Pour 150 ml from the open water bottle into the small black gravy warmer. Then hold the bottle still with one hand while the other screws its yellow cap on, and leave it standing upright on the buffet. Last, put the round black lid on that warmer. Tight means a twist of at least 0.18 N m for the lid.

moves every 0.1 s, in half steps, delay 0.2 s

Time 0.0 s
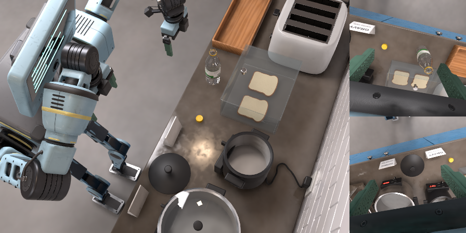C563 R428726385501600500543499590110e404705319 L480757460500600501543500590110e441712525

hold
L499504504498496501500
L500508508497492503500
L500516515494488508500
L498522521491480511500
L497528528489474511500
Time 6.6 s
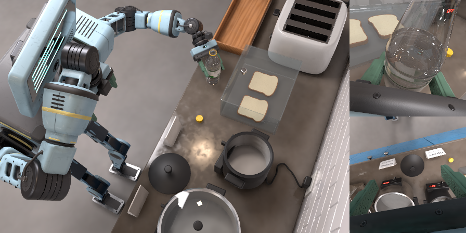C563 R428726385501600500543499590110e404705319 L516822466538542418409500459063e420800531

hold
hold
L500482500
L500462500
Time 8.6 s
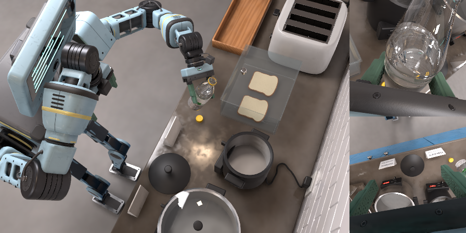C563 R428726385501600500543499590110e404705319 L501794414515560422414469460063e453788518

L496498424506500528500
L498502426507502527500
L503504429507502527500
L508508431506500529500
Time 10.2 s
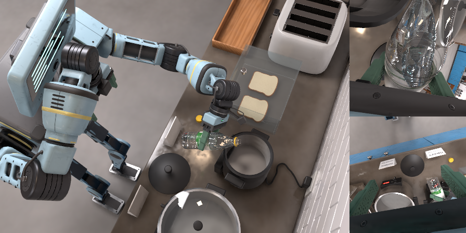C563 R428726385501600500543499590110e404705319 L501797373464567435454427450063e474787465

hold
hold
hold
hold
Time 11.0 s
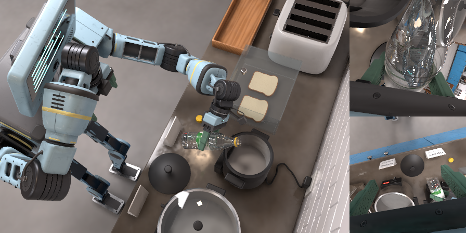C563 R428726385501600500543499590110e404705319 L501797373464567435454427450063e474786465

L498496501501500502500
L494494502503500512500
L490490503506500523500
L490490503506502529500
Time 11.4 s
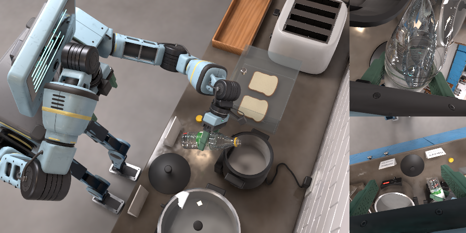C563 R428726385501600500543499590110e404705319 L501797373461566436457426449063e475786464

L492490502507502527500
L494490502505500519500
L496492501504500513500
hold
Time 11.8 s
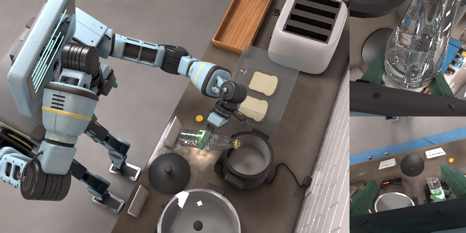C563 R428726385501600500543499590110e404705319 L499795374449561439471421445063e475784460

L501498502501500502500
L500498500501500502500
hold
L498496501501500502500
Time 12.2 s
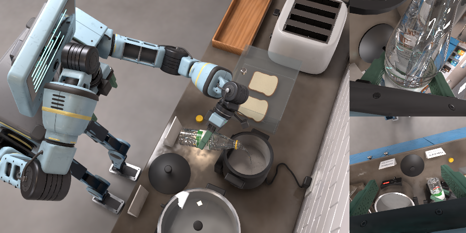C563 R428726385501600500543499590110e404705319 L499795374446559440474421445063e475784459

L499496502501500504500
hold
L500496500501500502500
hold
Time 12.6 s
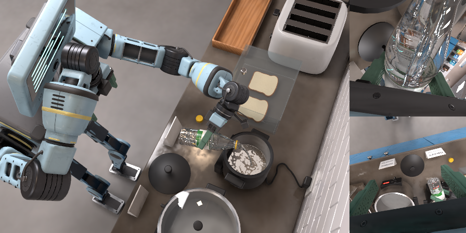C563 R428726385501600500543499590110e404705319 L499795374446559440475421444063e475783459

L500496500501500502500
L500496500
L498496501501500502500
L498496501
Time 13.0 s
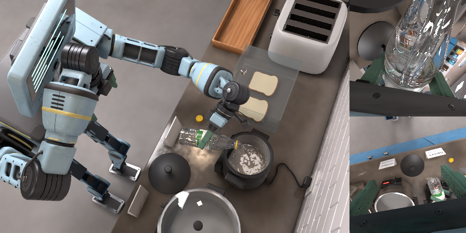C563 R428726385501600500543499590110e404705319 L499794374445559440476421444063e475783458

L500496500501500502500
L500496500501500504500
L500496500
L500496500
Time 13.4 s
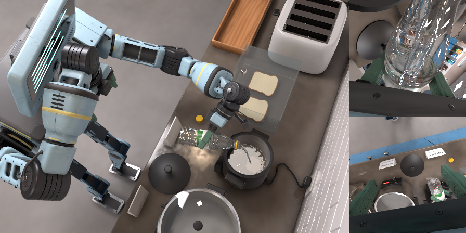C563 R428726385501600500543499590110e404705319 L499794374444558441478421443063e476783458

L498496501501500502500
L499496502
L501496502501500502500
hold
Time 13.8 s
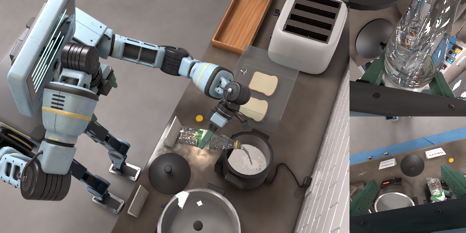C563 R428726385501600500543499590110e404705319 L498793374443557441479421443063e476782458

L500496500501500502500
hold
L500496500501500502500
L500496500
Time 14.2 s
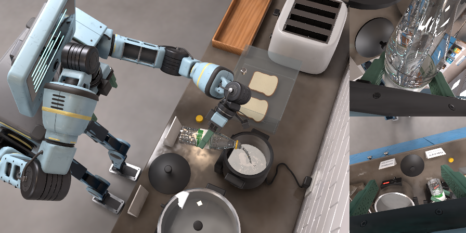C563 R428726385501600500543499590110e404705319 L498793374443557441480421443063e476782457

L500496500501500502500
L500496500
hold
L500506500498500494500
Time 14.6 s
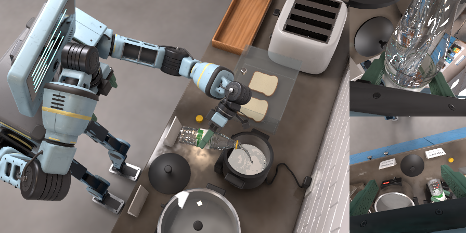C563 R428726385501600500543499590110e404705319 L499792374442557441481420443063e476782457

L501514502496500487500
L504514501494500479500
L506510498492500471500
L508508498491498469500
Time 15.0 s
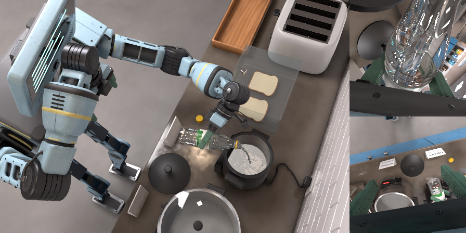C563 R428726385501600500543499590110e404705319 L499795374447560440473421445063e475783459

L508508500492500471500
L508506500494500477500
L506502498494500485500
L504500499
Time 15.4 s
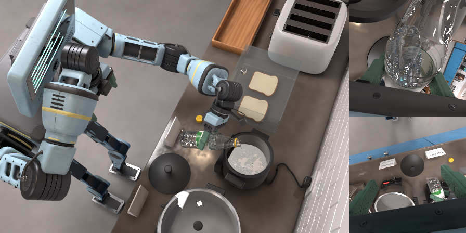C563 R428726385501600500543499590110e404705319 L501797373462567436456426449063e475786465

hold
hold
hold
hold
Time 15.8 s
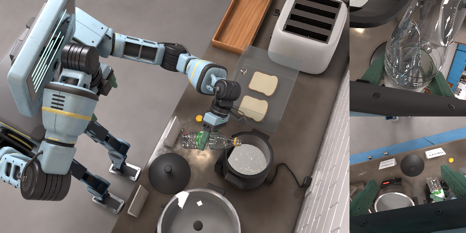C563 R428726385501600500543499590110e404705319 L501797373463567435454426451063e475786465

hold
hold
hold
hold
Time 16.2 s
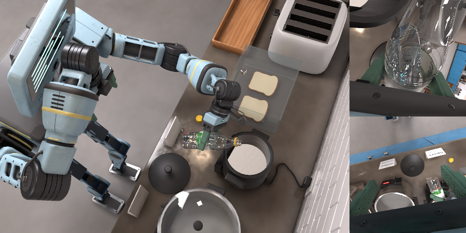C563 R428726385501600500543499590110e404705319 L501797373463567435454426451063e475786465

hold
hold
L498498501501500502500
L494496502503500512500
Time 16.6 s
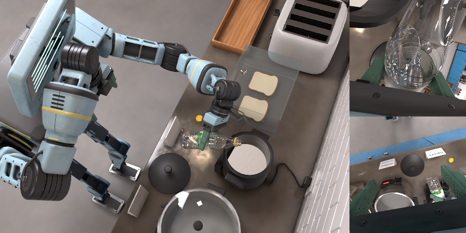C563 R428726385501600500543499590110e404705319 L501797373463567435454426451063e475786465

L490492503506500523500
L490490503508500529500
L492488502508500529500e501494473
L492484502508500529500
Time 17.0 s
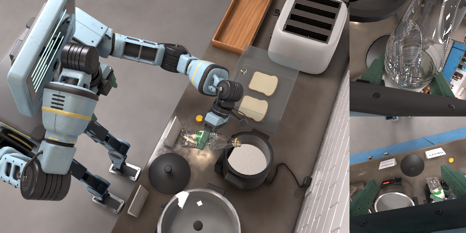C563 R428726385501600500543499590110e404705319 L499796374452562438467422447063e475785462

L494482502507500527500
L498486501505500517500
hold
L498496501501500502500
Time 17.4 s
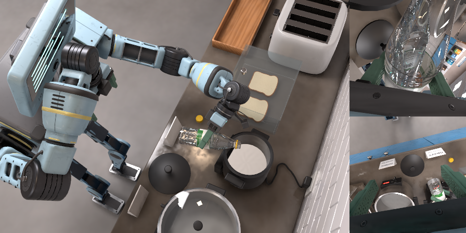C563 R428726385501600500543499590110e404705319 L499793374443557441480420443063e475783457

L501496502501500502500
hold
L500498500
hold
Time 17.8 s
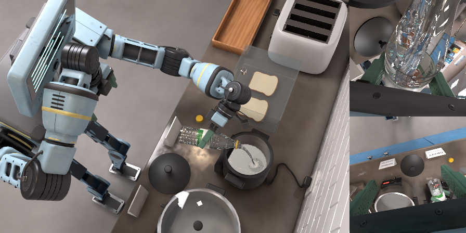C563 R428726385501600500543499590110e404705319 L499792374442556441481420443063e476782457

hold
L500508500498500494500
L502514499496500487500
L504514499494500477500
